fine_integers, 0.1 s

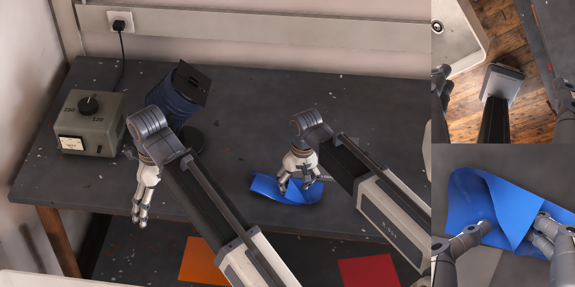R 600 -211 17, 2 7 -100, 42 91 7, 33, tips 0 -23 142, 12 27 145, -12 27 145. L 615 189 258, 0 0 -100, 28 -96 0, 126, tips 0 75 145, 12 -74 147, -12 -74 147. Camera -282 581 1453, 59 -36 -73, -57 -82 -6
60007,-21148,1730,6733,30590,1101,3283,0,-2298,14212,1152,2674,14478,-1151,2716,14483,61484,18897,25845,31082,4429,24,12610,0,7515,14544,1151,-7408,14653,-1152,-7408,14653

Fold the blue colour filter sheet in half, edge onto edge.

59875,-21343,1693,6735,30599,1181,5120,0,-3398,14612,1152,3374,14678,-1151,3316,14683,61462,18899,25871,31082,4431,26,12610,0,7516,14543,1152,-7410,14652,-1151,-7410,14652
